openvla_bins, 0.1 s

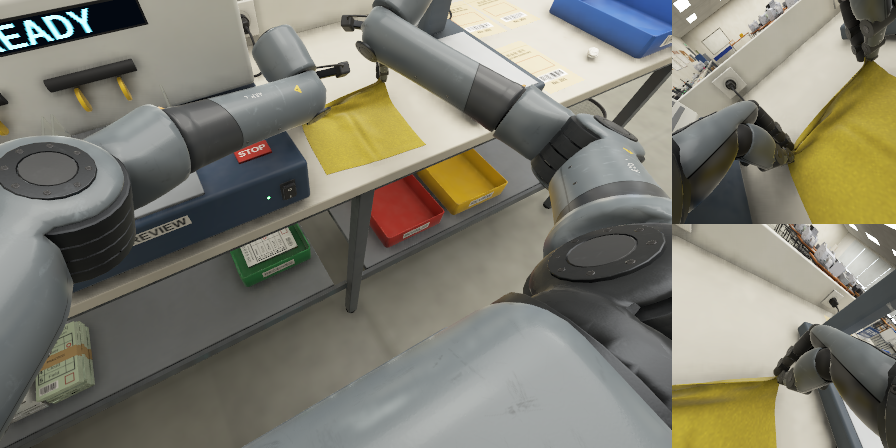R 103 -332 734, 1 54 84, 12 -84 54, 0, tips 14 43 123, 24 49 124, 6 45 63, -14 43 56. L -67 -239 707, 9 49 87, 22 84 -49, 0, tips 17 -37 125, 24 -52 125, 6 -50 125, -13 -42 57. Head -28 56. Camera 1274, 0 -56 -83

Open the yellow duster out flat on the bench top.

128 128 128 128 128 128 0 128 128 128 128 128 128 128 128 128 128 128 128 129 126 123 130 126 129 0 128 130 129 128 127 129 128 127 129 128 128 128 128 128
